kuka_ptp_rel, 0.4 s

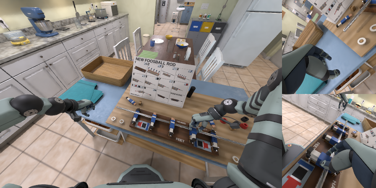R joints 136 23 -39 109 -63 -49 -67, 326 -295 908, -43 18 -89, 35 94 2, 9, tips 13 25 104, 13 55 105, 6 37 53, -8 36 47. L joints 156 71 27 128 48 4 -59, 438 286 936, -1 0 -100, -94 35 1, 21, tips 12 -16 104, 12 -63 105, 5 -37 63, -9 -34 55. Torso joints 680. Base. Camera 133 -1 1413, 68 -2 -73, -2 -100 0

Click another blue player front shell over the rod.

R: PTP_REL {A1 -2.12, A2 0.35, A3 0.65, A4 -0.28, A5 0.57, A6 1.43, A7 -1.39}
R: GRIP(0.0)
L: GRIP(21.4)
